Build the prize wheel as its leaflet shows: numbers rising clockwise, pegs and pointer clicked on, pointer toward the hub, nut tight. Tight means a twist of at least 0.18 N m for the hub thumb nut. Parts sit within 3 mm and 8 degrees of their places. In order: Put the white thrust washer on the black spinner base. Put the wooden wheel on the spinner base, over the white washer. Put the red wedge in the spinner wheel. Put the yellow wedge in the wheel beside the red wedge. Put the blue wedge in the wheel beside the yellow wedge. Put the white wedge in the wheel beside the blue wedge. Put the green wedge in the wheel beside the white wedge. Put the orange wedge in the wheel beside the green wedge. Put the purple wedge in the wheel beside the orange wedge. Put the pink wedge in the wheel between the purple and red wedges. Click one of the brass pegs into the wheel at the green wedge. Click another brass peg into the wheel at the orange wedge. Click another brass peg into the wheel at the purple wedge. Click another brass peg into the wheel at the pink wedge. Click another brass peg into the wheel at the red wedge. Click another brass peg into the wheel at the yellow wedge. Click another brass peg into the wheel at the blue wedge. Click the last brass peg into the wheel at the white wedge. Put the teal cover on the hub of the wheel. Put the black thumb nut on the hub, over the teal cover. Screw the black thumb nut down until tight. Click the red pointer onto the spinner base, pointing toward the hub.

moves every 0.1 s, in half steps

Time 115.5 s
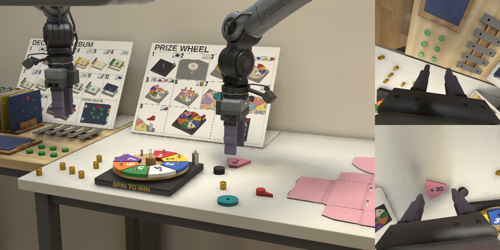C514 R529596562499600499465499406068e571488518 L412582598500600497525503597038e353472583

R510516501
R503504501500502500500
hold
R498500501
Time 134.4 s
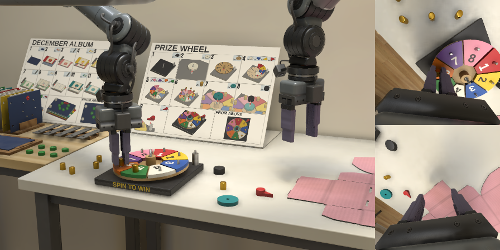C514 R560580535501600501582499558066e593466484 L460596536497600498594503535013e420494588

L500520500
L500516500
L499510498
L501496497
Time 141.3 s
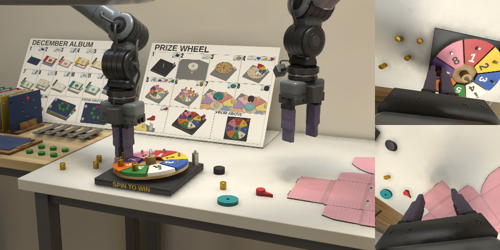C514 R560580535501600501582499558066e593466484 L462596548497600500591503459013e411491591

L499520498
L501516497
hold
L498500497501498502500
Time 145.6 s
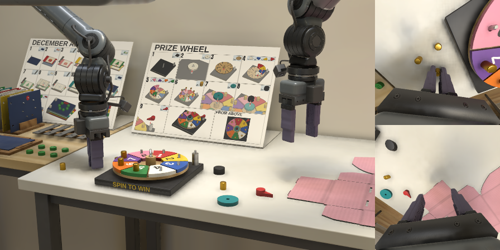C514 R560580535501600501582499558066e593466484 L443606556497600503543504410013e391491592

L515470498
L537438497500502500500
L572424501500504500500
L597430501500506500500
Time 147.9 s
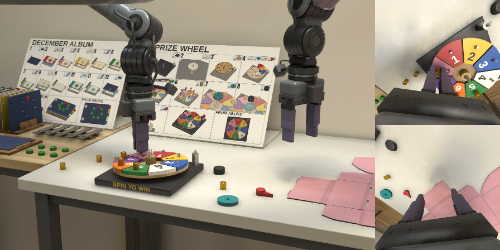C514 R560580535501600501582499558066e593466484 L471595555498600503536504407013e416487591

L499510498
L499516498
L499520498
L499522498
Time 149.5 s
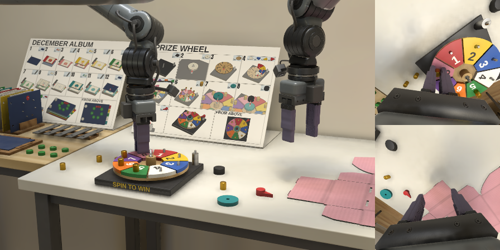C514 R560580535501600501582499558066e593466484 L472596555498600503533504406021e417488591

hold
hold
L500496500
L500474500
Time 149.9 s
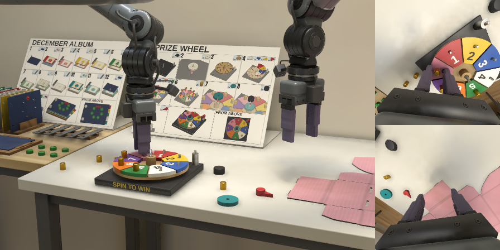C514 R560580535501600501582499558066e593466484 L472595555498600503533504406029e417488591

L497454504500502500500
L484466509500510500500
L466490517500520500500
L433502531498538501500
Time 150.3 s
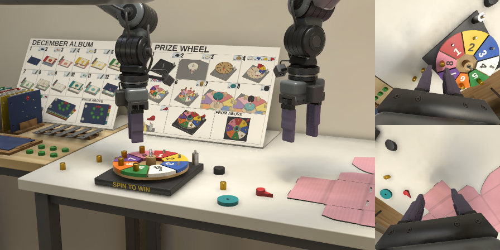C514 R560580534501600501582499558066e593466484 L466589557498600503521504402029e412482593

L405506544500554500500e409468517
L396528547500558500500
L409550542500554500500e404516497
L438546528500536500500e426528491
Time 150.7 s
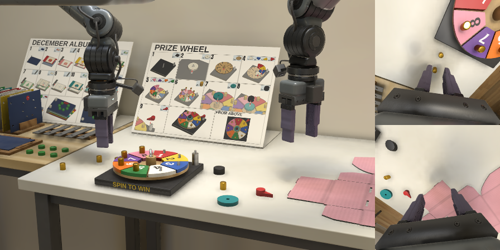C514 R560580535501600501582499558066e593466484 L445596566499600504481504402029e392480595

L465530515500518500500
L488514507500508500500
hold
L500502500
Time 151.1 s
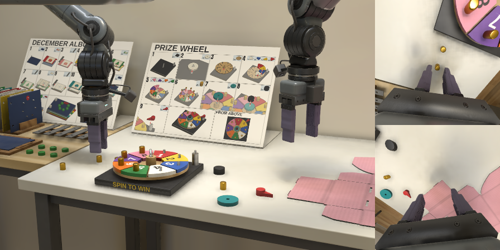C514 R560580535501600501582499558066e593466484 L442599567500600504475504403029e387482594

hold
L500504500
L500522500
L499540498e498534492
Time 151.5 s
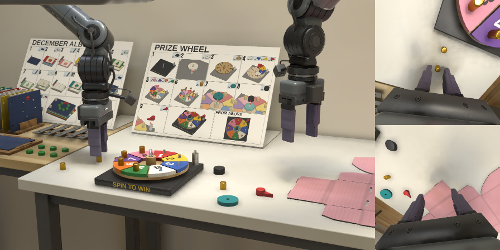C514 R560580535501600501582499558066e593466484 L442603568500600504475504403029e387484593

L499532498e492534491
L499514498e492522493
L501504502e494510497
hold
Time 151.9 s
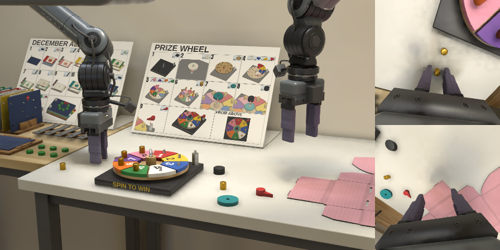C514 R560580535501600501582499558066e593466484 L442606567500600504475504403029e386489592

hold
L500500500500500500471
hold
hold
hold
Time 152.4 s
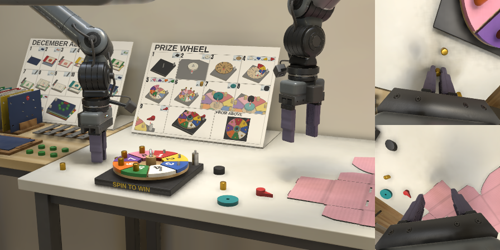C514 R560580535501600501582499558066e593466484 L442606567500600504475504403013e386489592

hold
hold
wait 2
L515470494500502500500
L536438487500504500500
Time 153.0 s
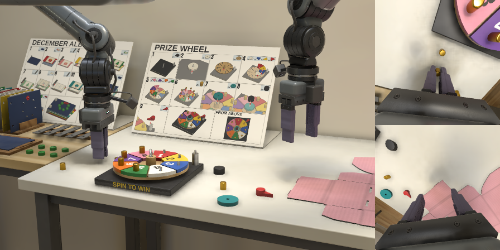C514 R560580535501600501582499558066e593466484 L444601566500600504474504403013e386488592

L567424481500508500500
L593428470498512501500
L617456464498514501500
L630486462501516502500
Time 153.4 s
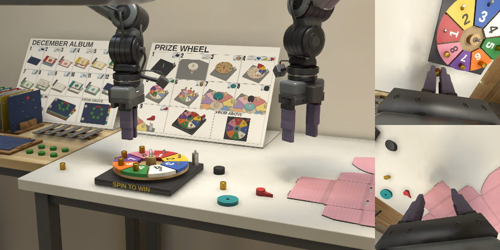C514 R560580535501600501582499558066e593466484 L466589560500600503466503406013e404483594

L615498463500514500500
L589496471500510500500
L555496483502506499500
L529500491e529496491
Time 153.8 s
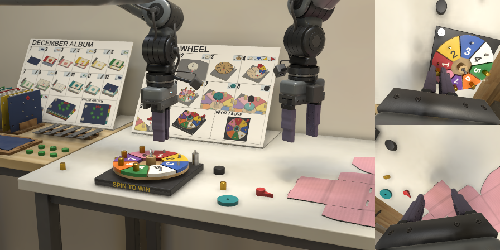C514 R560580535501600501582499558066e593466484 L483588554500600504459504409013e425485589

L511512496499502498500
L502520499
L499516498
hold
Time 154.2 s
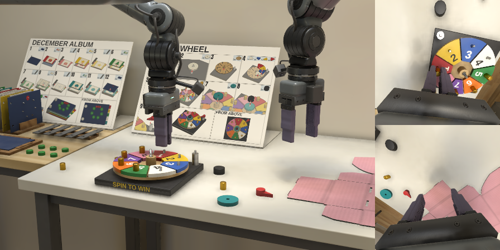C514 R560580535501600501582499558066e593466484 L484592553501600503459503409013e426487588

hold
hold
L500502500
L501508502
L499514503
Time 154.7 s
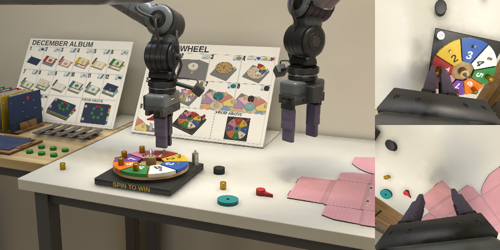C514 R560580535501600501582499558066e593466484 L484593554501600503459503409013e427487588

L498518501
L499512498
L500504500
L500502500
hold
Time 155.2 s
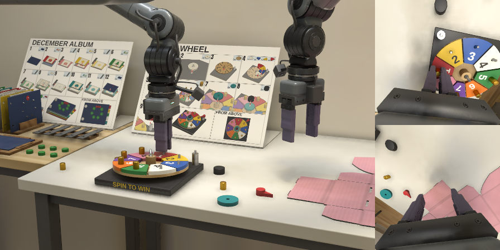C514 R560580535501600501582499558066e593466484 L484595554501600503459503409013e427488587

L500502500
L500508500
L500514500
L500520500
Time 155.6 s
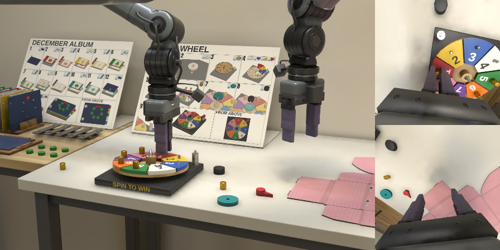C514 R560580535501600501582499558066e593466484 L484596554501600503459503409013e427489587

L498522501
L498516501
L498510501
L498498501
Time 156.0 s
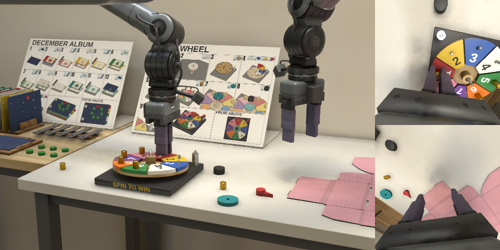C514 R560580535501600501582499558066e593466484 L484597554501600503459503409013e427490587

L498488501503502501500
L500488500
L502494499500500500500
hold
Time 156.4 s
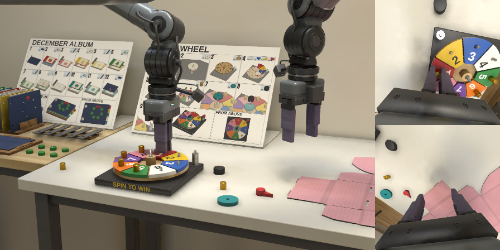C514 R560580535501600501582499558066e593466484 L484596553501600504458504409013e427489587

L500498500
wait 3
L501498502
hold
hold
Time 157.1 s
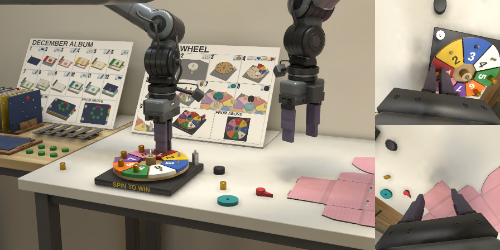C514 R560580534501600501582499558066e593466484 L484595553500600504458503409013e427489587

L501500502500500500516
hold
hold
hold
hold
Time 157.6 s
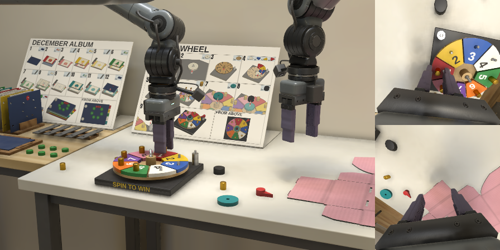C514 R560580535501600501582499558066e593466484 L484595554501600504458503409029e427489587

hold
L500496500
L502474499
L498456501
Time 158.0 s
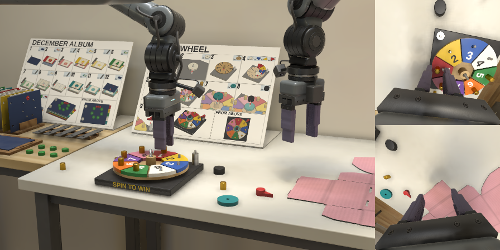C514 R560580535501600501582499558066e593466484 L484591554501600504458503409029e427487588

L482468508500504500500
L457490513500506500500
L420500524500512500500
L395506534500518500500
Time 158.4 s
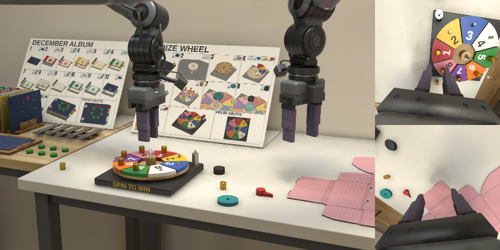C514 R560580534501600501582499558066e593466484 L471589558501600504451504413029e417483592

L394530536500518500500
L413552528498514501500
L444548515498508501500
L473532506500504500500
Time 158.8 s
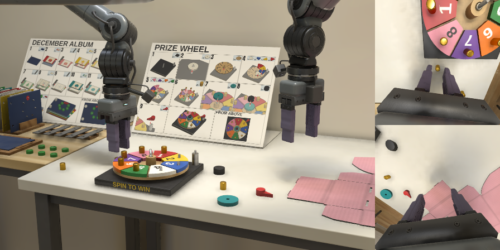C514 R560580535501600501582499558066e593466484 L454598563501600503444503417029e400485594

L492514502
hold
L500500500
hold
L500504500
L497522502
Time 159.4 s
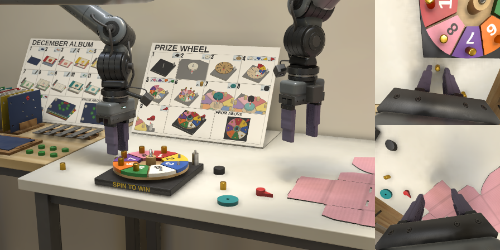C514 R560580535501600501582499558066e593466484 L454599563501600503443503418029e399486593

L495540503
L497532502
L500514500
hold
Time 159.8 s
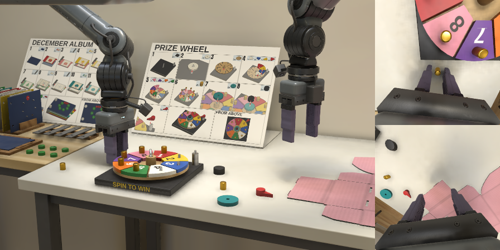C514 R560580535501600501582499558066e593466484 L453606563501600503443503418029e399490592

hold
L500500500500500500471
hold
hold
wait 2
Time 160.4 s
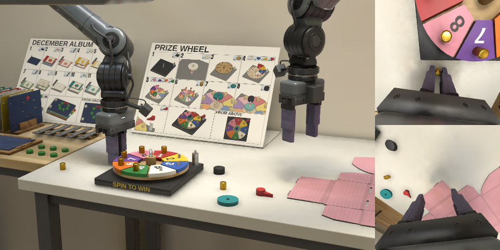C514 R560580535501600501582499558066e593466484 L453606563501600503443503418014e399490592

hold
hold
hold
L501468502
L503436501e498454513
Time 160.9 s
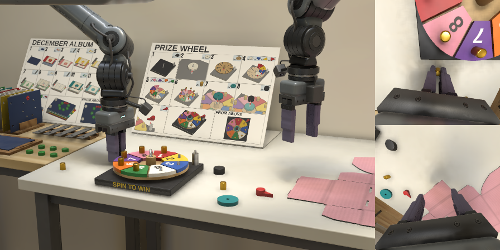C514 R560580534501600501582499558066e593466484 L453603563501600503443503418013e399488593

L514422497500506500500e510446513
L530426483500514500500e527456508
L559446469501526502500e564472500
L588470457501536502500
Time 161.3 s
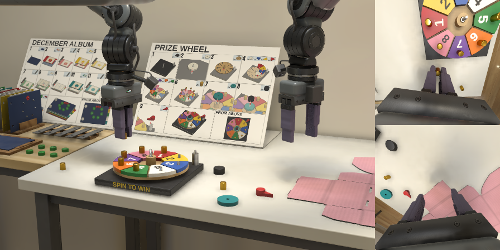C514 R560580535501600501582499558066e593466484 L460588560502600504435504425013e406479595

L610488447500546500500
L619496442500552500500
L608500446500548500500
L588502457500536500500
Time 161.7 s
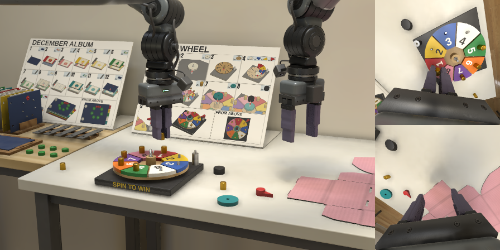C514 R560580535501600500582499558066e593466484 L484586548502600503412503453013e432479587

L554508474500522500500
L527516487499512498500
L509524495
L499524498
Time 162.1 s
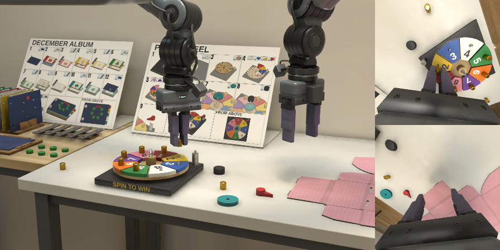C514 R560580535501600501582499558066e593466484 L492589544503600502407503463013e440482583

L499514498500500500500
L500504500
hold
hold
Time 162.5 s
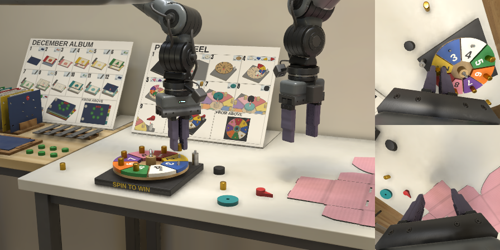C514 R560580535501600501582499558066e593466484 L491591544503600502407503463013e440483582

L500504500
L503510501
L502516499
L500518500
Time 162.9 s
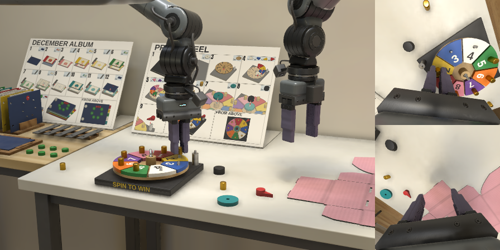C514 R560580535501600501582499558066e593466484 L492594544503600502407503463013e441484582

L500512500
hold
L500502500
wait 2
L500508500
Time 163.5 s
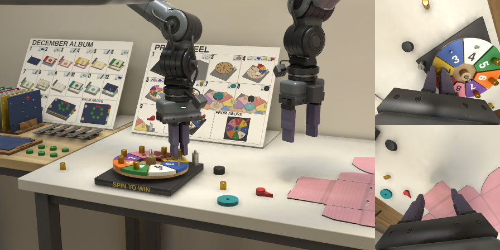C514 R560580535501600501582499558066e593466484 L492595544503600502407503463013e441485581

L501516502
L501522502
L503522501
L503516501
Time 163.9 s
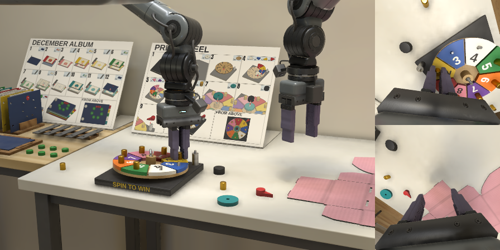C514 R560580535501600501582499558066e593466484 L492597544502600502407503464014e441487581

L503510501
L503500501
L502488499502500499500
L502488499502502499500
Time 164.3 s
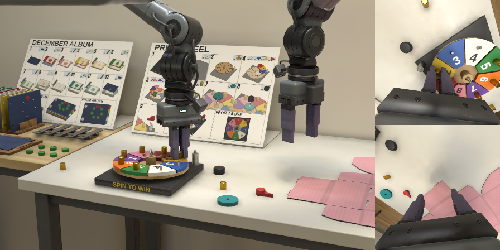C514 R560580535501600501582499558066e593466484 L492596544502600502407503464013e441486581

hold
hold
L501498502500500500516
hold
hold
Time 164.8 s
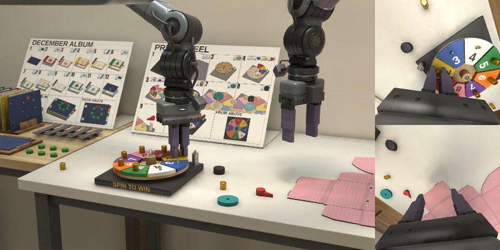C514 R560580535501600501582499558066e593466484 L492596544503600503407503465017e441485581

hold
hold
hold
L500496500
L502470499
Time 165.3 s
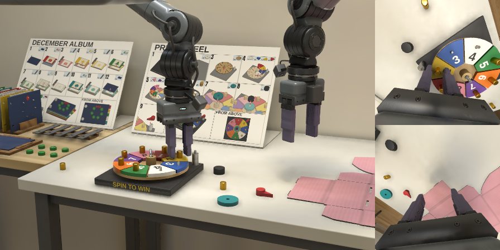C514 R560580535501600501582499558066e593466484 L492595544503600503407503465029e441485581

L500446500
L487456501500496500500
L469480502500492500500
L441494506498486501500
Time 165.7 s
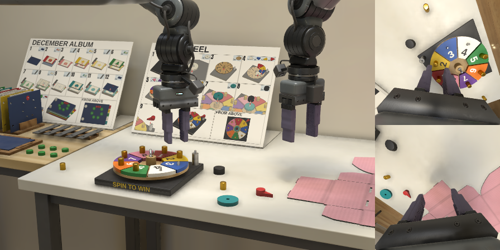C514 R560580535501600501582499558066e593466484 L489587544503600503408504462029e438480584

L414500514498478501500
L386502518500472500500
L366502515500468500500
L358502513500466500500
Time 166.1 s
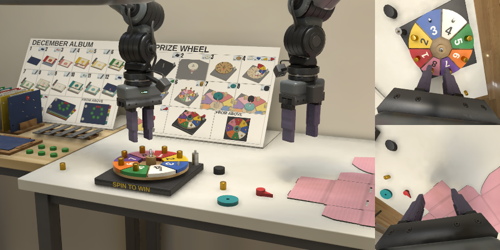C514 R560580535501600501582499558066e593466484 L465586548503600503417504444029e417480592

L358502513500466500500
L361508514500468500500e360492508
L368520514498468501500e357500491
L390540512498472501500e355534471
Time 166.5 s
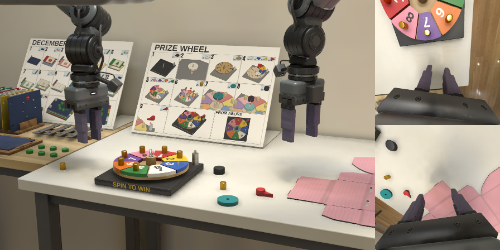C514 R560580535501600501582499558066e593466484 L435589551502600503435504424029e385479594

L414556510500480500500e372554455
L444548506501488502500e418540464
L471530505501494502500
L491514505
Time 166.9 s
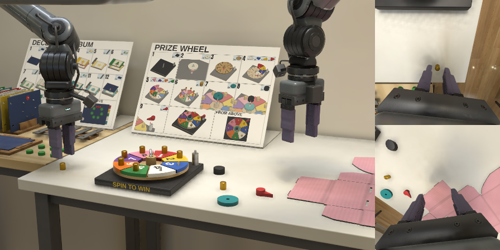C514 R560580535501600501582499558066e593466484 L422598552501600503443503418029e366488587

hold
hold
hold
L501524502
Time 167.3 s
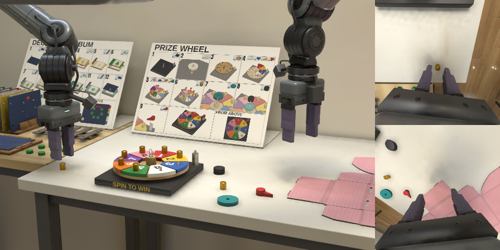C514 R560580535501600501582499558066e593466484 L422599553501600504443503418029e365488587

L501544502
L499534498
L499514498
hold
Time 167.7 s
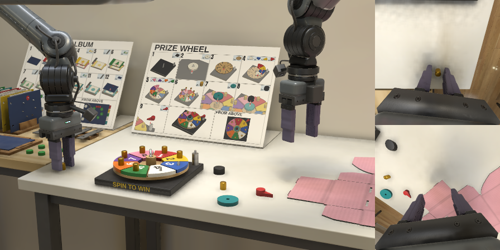C514 R560580535501600501582499558066e593466484 L421606553501600503443503418029e367492586

hold
L500500500500500500471
hold
hold
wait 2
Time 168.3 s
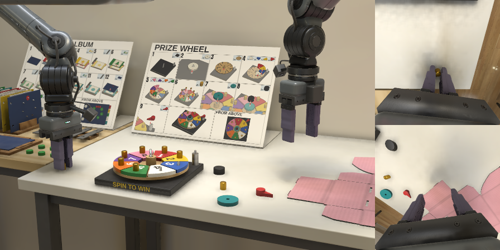C514 R560580535501600501582499558066e593466484 L421606553501600503443503418013e367492586

hold
hold
hold
L516470496500490500500
L535438489500478500500
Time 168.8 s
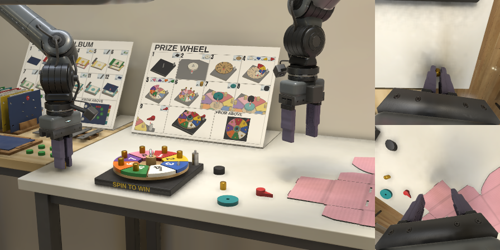C514 R560580535501600501582499558066e593466484 L423603552501600503446503416013e367491586

L561424482500460500500
L582428475500444500500
L601448468500430500500
L611470465500422500500
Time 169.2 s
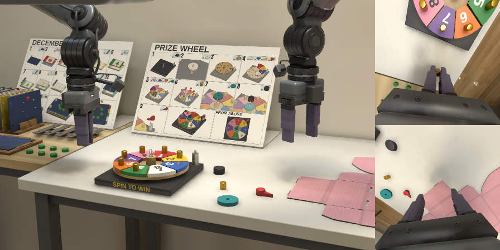C514 R560580535501600501582499558066e593466484 L441588547500600504484504401013e385490591

L619486463498416501500e650510501
L627494461498408501500e669478495
L633498462500404500500e669466478
L635500459502406499500e652476460
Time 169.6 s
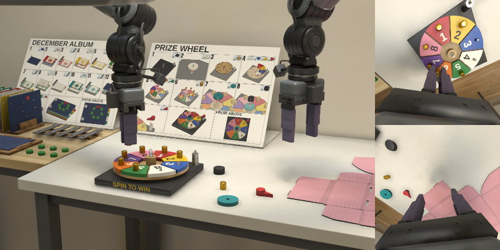C514 R560580535501600501582499558066e593466484 L470586541497600502550503413013e420488590

L626500459500414500500e627486452
L605498466500428500500e591502454
L575502478499448498500e556512464
L541512486499470498500e528514477
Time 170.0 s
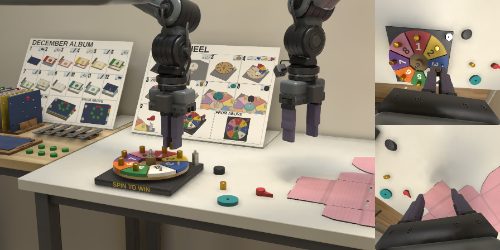C514 R560580535501600501582499558066e593466484 L493587534496600500588504452013e442488580

L518518495502486499500e511516487
L503524498e502518492
L498522501500498500500e498514497
L497512502
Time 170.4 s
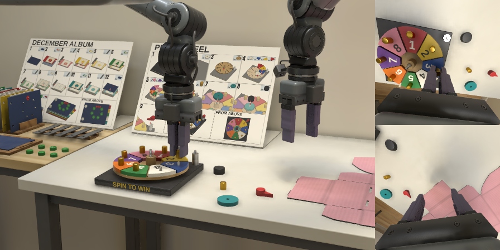C514 R560580535501600501582499558066e593466484 L495591534496600501591504458013e443491578

hold
hold
hold
L502502499
L501506497
